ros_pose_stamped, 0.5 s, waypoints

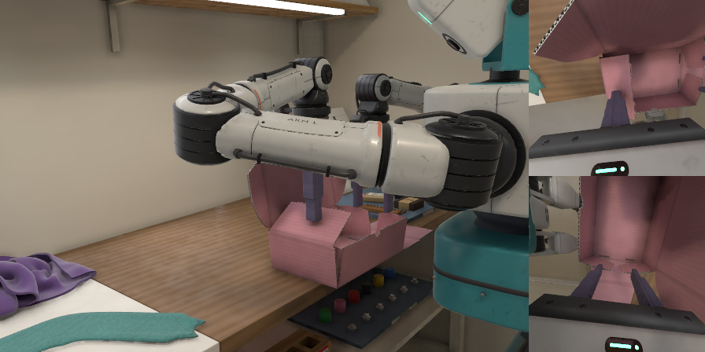R 371 -129 92, 0 0 -100, 100 -2 0, 67. L 364 102 125, 0 0 -100, -2 -100 0, 0. Base. Camera -168 806 380, 67 -72 -20, -74 -67 -4
right_pose: {position: {x: 0.3714, y: -0.1290, z: 0.0918}, orientation: {x: -0.715, y: -0.699, z: -0.001, w: 0.000}}
right_gripper: {position: 0.0675}
left_pose: {position: {x: 0.3639, y: 0.1017, z: 0.1252}, orientation: {x: 1.000, y: -0.010, z: 0.000, w: 0.001}}
left_gripper: {position: 0.0000}
base: {forward: 0.0000, left: 0.0000, turn_left: 0.000}

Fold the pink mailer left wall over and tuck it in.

right_pose: {position: {x: 0.3706, y: -0.1291, z: 0.0863}, orientation: {x: -0.716, y: -0.699, z: -0.001, w: -0.001}}
right_gripper: {position: 0.0580}
left_pose: {position: {x: 0.3642, y: 0.1016, z: 0.1247}, orientation: {x: 1.000, y: -0.011, z: 0.000, w: 0.001}}
base: {forward: 0.0001, left: 0.0000, turn_left: 0.000}
